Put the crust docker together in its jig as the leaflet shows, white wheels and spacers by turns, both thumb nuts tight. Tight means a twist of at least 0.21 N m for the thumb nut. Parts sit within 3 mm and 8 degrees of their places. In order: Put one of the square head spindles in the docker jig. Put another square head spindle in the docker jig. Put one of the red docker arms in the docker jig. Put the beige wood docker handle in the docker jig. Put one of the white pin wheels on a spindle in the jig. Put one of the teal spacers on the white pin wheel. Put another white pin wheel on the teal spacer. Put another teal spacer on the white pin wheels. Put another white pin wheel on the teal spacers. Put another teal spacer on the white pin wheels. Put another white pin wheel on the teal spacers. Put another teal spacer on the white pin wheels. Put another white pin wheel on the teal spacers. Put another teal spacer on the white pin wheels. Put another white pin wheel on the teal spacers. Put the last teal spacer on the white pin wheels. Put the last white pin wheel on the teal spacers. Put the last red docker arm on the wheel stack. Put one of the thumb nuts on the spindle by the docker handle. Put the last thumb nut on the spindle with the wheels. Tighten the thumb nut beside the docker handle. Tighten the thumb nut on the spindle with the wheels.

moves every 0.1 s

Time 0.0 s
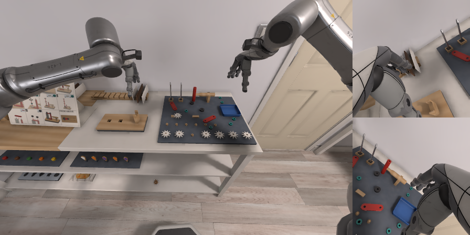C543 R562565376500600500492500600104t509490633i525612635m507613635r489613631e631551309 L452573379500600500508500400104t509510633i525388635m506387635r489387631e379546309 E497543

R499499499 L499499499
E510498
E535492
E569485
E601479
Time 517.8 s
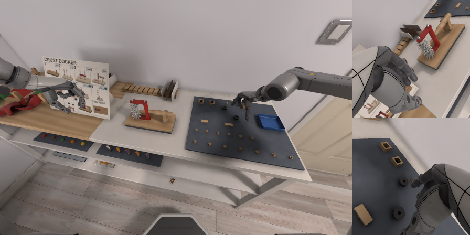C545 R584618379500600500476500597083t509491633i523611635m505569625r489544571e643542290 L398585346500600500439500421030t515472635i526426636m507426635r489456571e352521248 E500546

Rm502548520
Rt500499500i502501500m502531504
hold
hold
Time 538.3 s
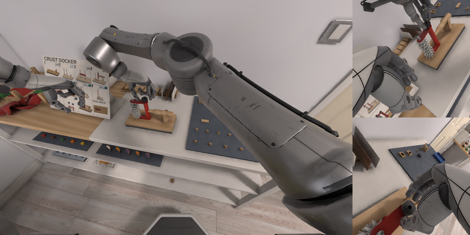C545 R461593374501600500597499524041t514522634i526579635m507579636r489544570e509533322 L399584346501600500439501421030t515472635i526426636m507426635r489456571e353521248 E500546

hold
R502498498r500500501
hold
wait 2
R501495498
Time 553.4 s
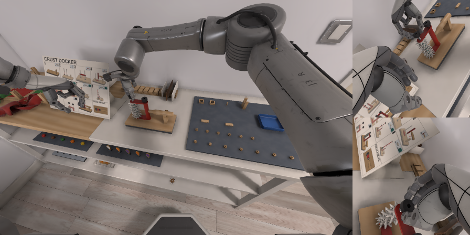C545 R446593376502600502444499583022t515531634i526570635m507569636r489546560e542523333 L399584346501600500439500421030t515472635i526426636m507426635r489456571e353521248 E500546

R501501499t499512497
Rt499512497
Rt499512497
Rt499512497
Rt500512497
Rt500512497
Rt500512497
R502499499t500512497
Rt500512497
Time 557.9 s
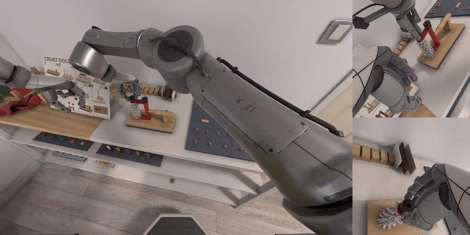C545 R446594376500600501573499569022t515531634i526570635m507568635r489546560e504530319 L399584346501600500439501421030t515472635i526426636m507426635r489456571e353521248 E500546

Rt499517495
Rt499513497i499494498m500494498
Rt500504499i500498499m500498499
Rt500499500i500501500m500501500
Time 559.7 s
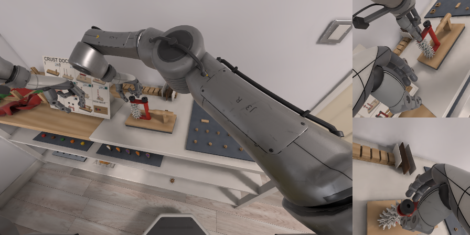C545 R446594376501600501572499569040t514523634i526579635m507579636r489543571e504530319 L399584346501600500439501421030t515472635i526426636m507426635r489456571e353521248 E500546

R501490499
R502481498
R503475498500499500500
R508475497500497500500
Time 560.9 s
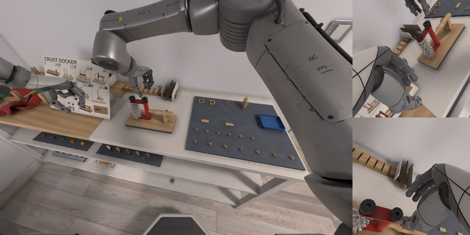C545 R464583373501600508538492592040t514523634i526579635m507579636r489543571e536509327 L399584346501600500439501421030t515472635i526426636m507426635r489456571e353521248 E500546

R528500494502483499500
R528500494502483499500
R529500494502482500500
R529500494502483500500
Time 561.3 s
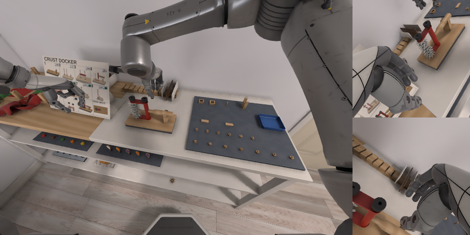C545 R475584371500599512513488598040t514523634i526579635m507579636r489543571e553505328 L399584346501600500439501421030t515472635i526426636m507426635r489456571e353521248 E500546

R528501493503483499500
R526502493503483499500
R524503494502483499500
R522503495502483499500
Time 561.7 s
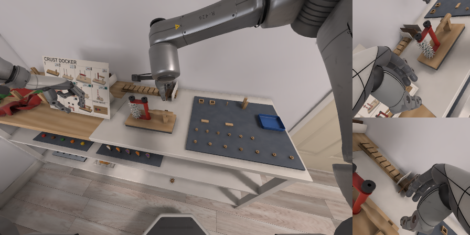C545 R486585369497599516488484598040t514523634i526579635m507579636r489543571e570503327 L399584346501600500439501421030t515472635i526426636m507426635r489456571e352521248 E500546

R522505495503483500500 L502499499
R527509494505483502500 L505499500t500501500i500499500m500499500
R531513492506484503500 L509498502500501500500t500500499i500500499m500499500
R532516491507484504500 L516497506t500502500i500498500m500498500
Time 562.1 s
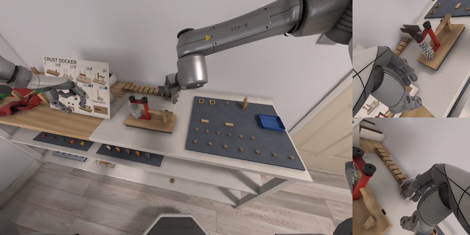C545 R496589368492597521465477591040t514523634i526579635m507579636r489543571e588506324 L400584346501600500438501421031t515473634i526426636m507426635r489456571e353520249 E500546

R529517492507485504500 L523497509t500500499i500499500m500499500
R526518493507485504500 L531497512500501500500t500503500i500497500m500497500
R524517494506486504500 L537497515t500501500i500499500m500499500
R521516494506487504500 L544496517500502500500t499504500i500497500m500497500
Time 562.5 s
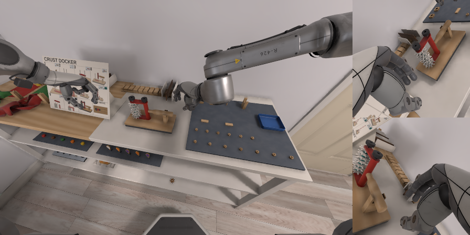C545 R506596365481594528448466578040t514523634i526579635m507579636r489543571e606515320 L412583352501600500437500422035t514475634i526424635m507423635r489456571e355516259 E500546

R518514494505489504500 L547496518t500502500i500499500m500499500
R515511495504491503500 L548496519501502500500t499503500i500497500m500497500
R512508497503493502500 L548495520
R507506497502495502500e514515494 L548496520501501500500
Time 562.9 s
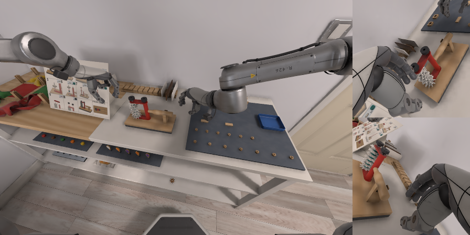C545 R511600364474592530440460569040t514523634i526579635m507579636r489543571e616522315 L428582359500600500435500424039t514477634i526422636m507421635r489456571e363509276 E500546

R505504497502496501500 L548497520501501500500
L547498518
L544499516
R500499499 L539501513e532488531
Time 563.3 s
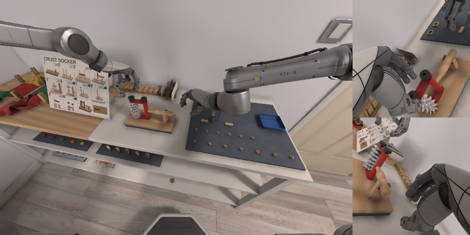C546 R513602363471591531437458565040t514523634i526579635m507579636r489543571e618525314 L448581368500600500435500424041t514478634i526420636m507420635r489456571e376504292 E500546

L533503512e531488526
L523508508e524492520
Re501505501 L513513504
L504513500
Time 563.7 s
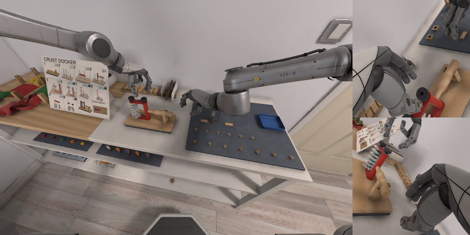C546 R513602363471591531437458565040t514523634i526579635m507579636r489543571e618526314 L460585373500600500435500424041t514478634i526420636m507420635r489456571e386500300 E500546

L500509499
L499504499
hold
hold
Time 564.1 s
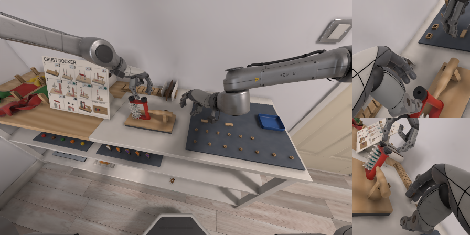C546 R513602363471591531437458565040t514523634i526579635m507579636r489543571e619526314 L461588373500600500435500424041t514478634i526420636m507420635r489456571e386500301 E500546

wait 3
R499499499
L499499498
hold
L500499499
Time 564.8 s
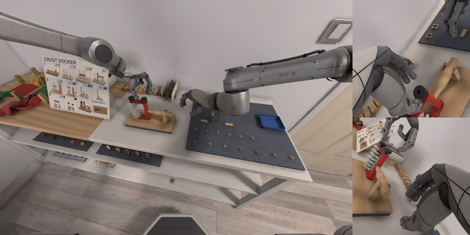C546 R512602363471591531437458565040t514523634i526579635m507579636r489543571e619526314 L460588373500600500435501424041t514478634i526420636m507420635r489456571e386501301 E500546

hold
R500500499
L500500499500501500500
Li500501500m500501500
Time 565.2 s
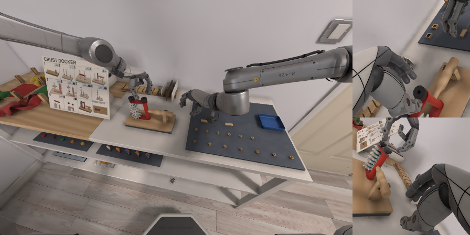C546 R512602363471591531437458565040t514523634i526579635m507579636r489543571e619526314 L460588373500600500434500425041t514478634i526420636m507420635r489456571e386501301 E500546

R500499499 L500500499500502500500
L501500498500502500500t500499500
L500501498500502500500
L500502499500503500500
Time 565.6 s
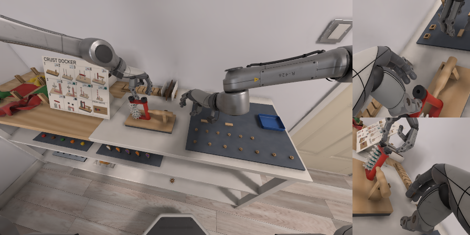C546 R512602363471591531437458565040t514523634i526579635m507579636r489543571e619526314 L460589373500600500432500427040t514477634i526421636m507421635r489456571e385502302 E500546

L500502499500503500500
L500502499500503500500i500501500m500501500
L500502499500503500500
L500502499500504500500t500499500
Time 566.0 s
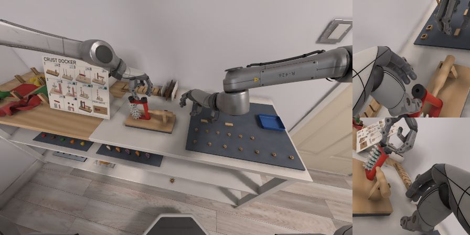C546 R512602363471591531437458565040t514523634i526579635m507579636r489543571e619526314 L460590373500600500429500430039t514477634i526422636m507422635r489456571e384505302 E500546

L500501499500504500500
L500502498500503500500
L500504499
L501506499
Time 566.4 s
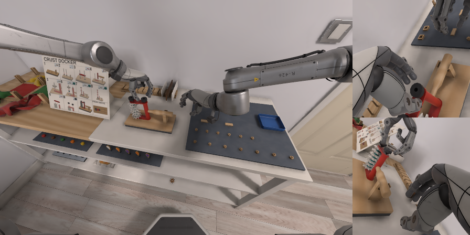C546 R512602363471591531437458565040t514523634i526579635m507579636r489543571e619526314 L460592373500600500426500433038t514476634i526422636m507422635r489456571e383508303 E500546

L501506499
L500505499
L500503499
L500502499501501500500
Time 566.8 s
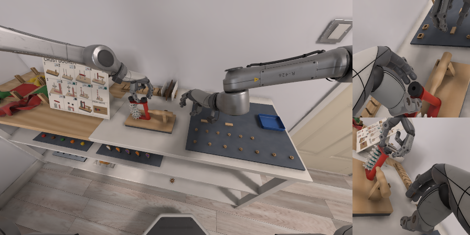C546 R512602363471591531437458565040t514523634i526579635m507579636r489543571e619526314 L460594373500600500426500433038t514476634i526422636m507422635r489456571e383509304 E500546

hold
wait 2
Lt501497500i500504500m500504500
Lt501495500i500505500m500505500
Li500505500m500505500
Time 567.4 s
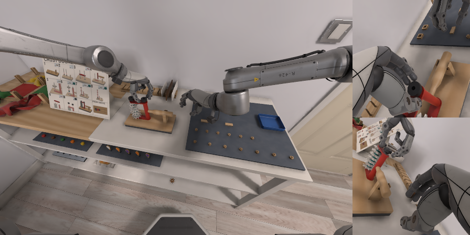C546 R512602363471591531437458565040t514523634i526579635m507579636r489543571e619526314 L460594373500600500425500433033t515474634i526425636m507425635r489456571e383509304 E500546

Lt501496500i500505500m500505500
Lt501496500i500505500m500505500
Lt501496500i500506500m500505500
Lt500501500i500501500m500505500
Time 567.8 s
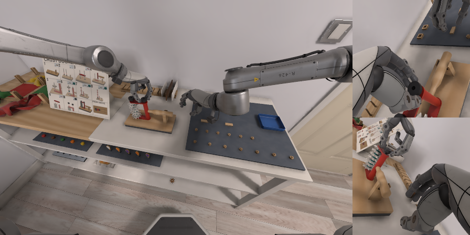C546 R512602363471591531437458565040t514523634i526579635m507579636r489543571e619526314 L460594373500600500425500433025t515471634i526430636m507431636r489456571e383509304 E500546

Lm500506500
Lt501494499i499504499m500501499
Lt501487497i499507498m500502498r500500498
Lt501488498i499506499r500500497
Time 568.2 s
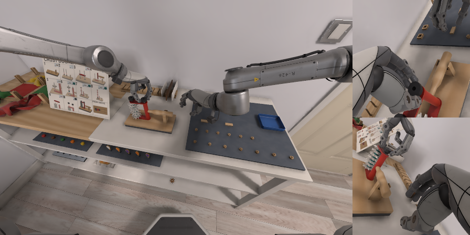C546 R512602363471591531437458565040t514523634i526579635m507579636r489543571e619526314 L460594373500600500425500433023t515471634i526431636m507433635r489456571e383509304 E500546

Lt501489497i499506498m500503498r500500497
Lt501489497i499507498r500500497
Lt501489497m500504499r500500497
L500499498500502500500t501489497i499508498r500500497
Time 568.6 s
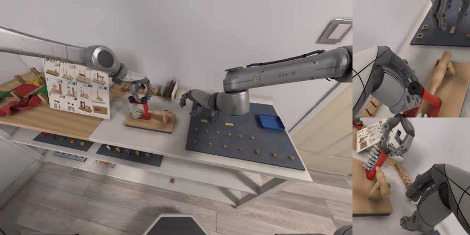C546 R512602363471591531437458565040t514523634i526579635m507579636r489543571e619526314 L460594373500600500425500433022t515470634i526431636m507433635r489456567e383509304 E500546

L500498498500507500500t501488497r500499497
L500499499500513500500t501488497r500499497
L500499500500518499500t501488497r500499497
L500499499500523500500t501488497r500499497
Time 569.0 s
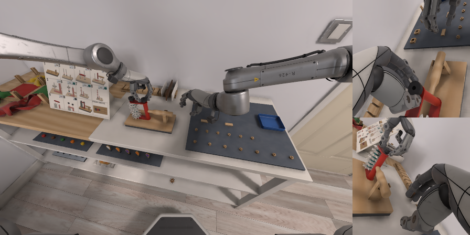C546 R512602363471591531437458565040t514523634i526579635m507579636r489543571e619526314 L460594373500600500415500447022t515470634i526430636m507433635r489455563e380516305 E500546

L500499499500529500500t501487497i499509498m500504498
L501499499500533500500t501486497m500505498r500499498
L501499499500534500500t501485496i498510497r500499499
L501499499500534500500t501486496
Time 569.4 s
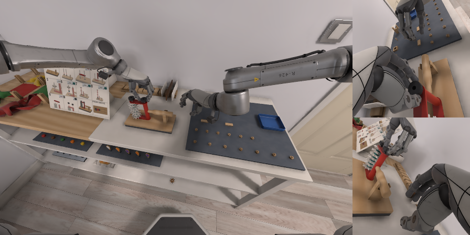C546 R512602363471591531437458565040t514523634i526579635m507579636r489543571e619526314 L460594373500600500401500483021t515469634i526431636m507433635r489454560e380527310 E500546

L501499499499534500500t501486496
L501499499500534500500t501486496
L501499499500534501500t501486496
L501499499500534501500t501486496
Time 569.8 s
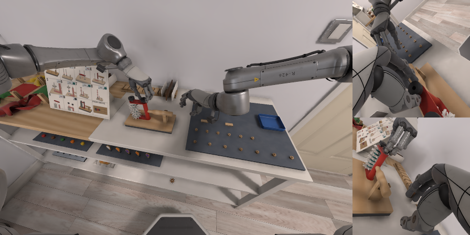C546 R512602363471591531437458565040t514523634i526579635m507579636r489543571e619526314 L460594373501600500407501538021t515469634i526431636m507433635r489454560e388533318 E500546

L501499499500534501500t501486496
L501500499500534501500t501486496e536503521
L500500499500534502500t501486496
L500499499501534502500t501486496
